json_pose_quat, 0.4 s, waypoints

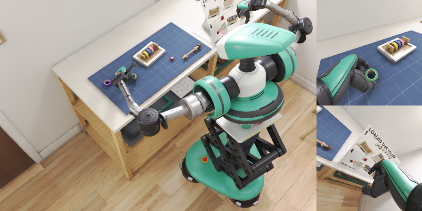R 434 -278 1032, 0 -21 -98, 100 0 0, 28, tips 15 17 125, 15 76 125, 6 44 74, -10 40 66, -21 39 59. L 550 391 835, 3 -54 -84, -100 -6 1, 25, tips 15 -17 124, 15 -71 125, 6 -43 72, -10 -40 65, -21 -39 58. Base. Camera -451 776 2105, 49 -27 -83, -51 -86 -2
{"right": {"position": [0.434, -0.278, 1.032], "rotation": [0.076, 0.705, 0.702, -0.073], "gripper": 0.028, "thumb": [0.015, 0.017, 0.125], "index": [0.015, 0.076, 0.125], "middle": [0.006, 0.044, 0.074], "ring": [-0.010, 0.040, 0.066], "little": [-0.021, 0.039, 0.059]}, "left": {"position": [0.550, 0.391, 0.835], "rotation": [0.197, 0.699, -0.656, 0.203], "gripper": 0.025, "thumb": [0.015, -0.017, 0.124], "index": [0.015, -0.071, 0.125], "middle": [0.006, -0.043, 0.072], "ring": [-0.010, -0.040, 0.065], "little": [-0.021, -0.039, 0.058]}, "base": [0.000, 0.000, 0.000]}

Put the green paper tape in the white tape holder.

{"right": {"position": [0.434, -0.279, 1.032], "rotation": [0.076, 0.705, 0.702, -0.072], "middle": [0.006, 0.044, 0.073], "ring": [-0.010, 0.040, 0.065]}, "left": {"position": [0.564, 0.364, 0.874], "rotation": [0.124, 0.735, -0.658, 0.107], "gripper": 0.009, "thumb": [0.016, -0.032, 0.122], "index": [0.017, -0.057, 0.122], "middle": [0.006, -0.043, 0.068], "ring": [-0.010, -0.040, 0.061], "little": [-0.020, -0.040, 0.054]}}
